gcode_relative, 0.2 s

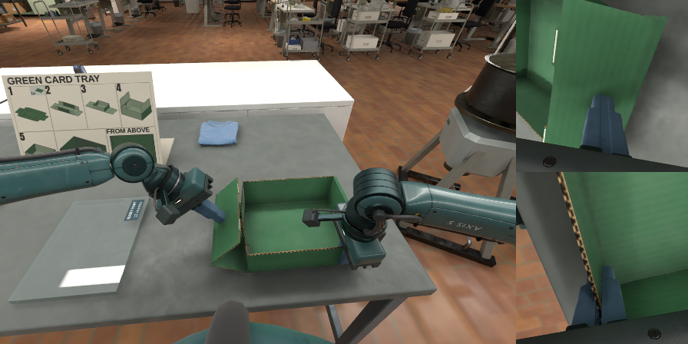R 341 -211 40, 7 -4 -100, 100 0 7, 2. L 438 46 84, 0 -61 -79, -1 79 -61, 0. Base. Head -6 41. Camera 112 -8 494, 75 -7 -66, -10 -100 0

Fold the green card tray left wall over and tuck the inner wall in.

T1 G91 G1 X0.0 Y0.0 Z0.0 A0.0 B0.0 C0.0 S0.0
T2 G91 G1 X0.1 Y-9.9 Z5.4 A5.8 B-0.2 C0.4 S0.0
